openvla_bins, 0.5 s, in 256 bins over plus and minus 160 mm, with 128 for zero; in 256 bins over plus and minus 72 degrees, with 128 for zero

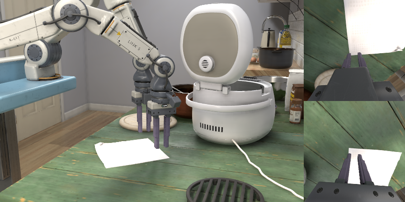R 30 134 1028, 0 97 22, -93 8 -35, 20. L -27 98 1180, 0 97 23, -93 9 -37, 20. Camera 409, 0 -97 -23

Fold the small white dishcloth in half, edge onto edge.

129 136 130 128 128 128 64 129 137 131 128 128 128 65
